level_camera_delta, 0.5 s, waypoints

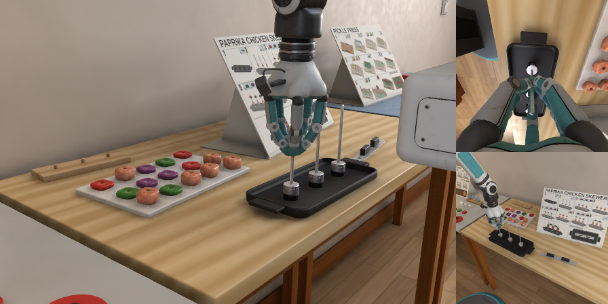R 113 232 809, 0 100 0, 3 0 100, 0, tips 0 -7 146, 7 -2 147, 5 6 147, -4 8 145, -7 -3 146. Base. Camera 334, 0 29 96, 100 0 0

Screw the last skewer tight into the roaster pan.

R501499502500619500529t502524482i471511475m476476472r516471472l531511473 B500500500
